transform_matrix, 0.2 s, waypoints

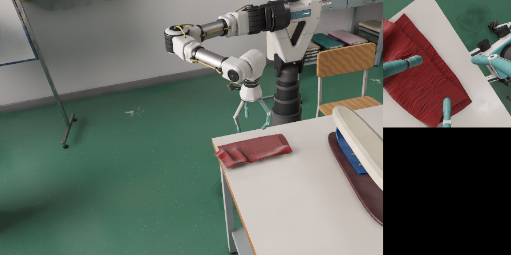R 404 -343 87, -18 1 -98, -41 91 8, 96, tips 0 -54 199, 46 27 199, -48 28 200. Base. Camera 1452 -664 787, -84 7 -53, 16 98 -13
matrix: -0.896 -0.405 -0.182 0.404 -0.414 0.910 0.007 -0.343 0.163 0.081 -0.983 0.087; gripper: 0.096; thumb: 0.000 -0.054 0.199; index: 0.046 0.027 0.199; middle: -0.048 0.028 0.200
base: 0.000 0.000 0.000

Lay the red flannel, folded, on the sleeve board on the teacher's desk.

matrix: -0.963 -0.236 -0.128 0.414 -0.240 0.971 0.015 -0.355 0.120 0.045 -0.992 0.114; gripper: 0.075; thumb: 0.000 -0.042 0.199; index: 0.036 0.021 0.199; middle: -0.038 0.022 0.200
